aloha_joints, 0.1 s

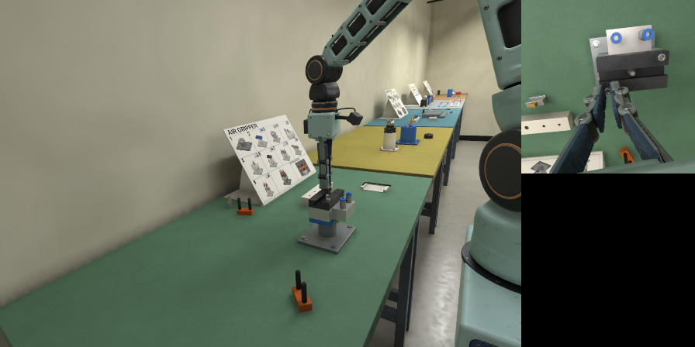R joints 55 17 35 113 -12 54 157, 413 -178 145, 0 1 -100, -16 99 1, 10. Torso joints 356. Base. Camera 115 488 400, 58 -76 -30, -80 -59 -8
[0.956, 0.303, 0.603, 1.966, -0.205, 0.938, 2.734, 0.08, 0.356, 0.000, 0.000, 0.000]

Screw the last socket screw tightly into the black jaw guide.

[0.955, 0.304, 0.604, 1.964, -0.209, 0.941, 2.731, 0.14, 0.356, 0.000, 0.000, 0.000]
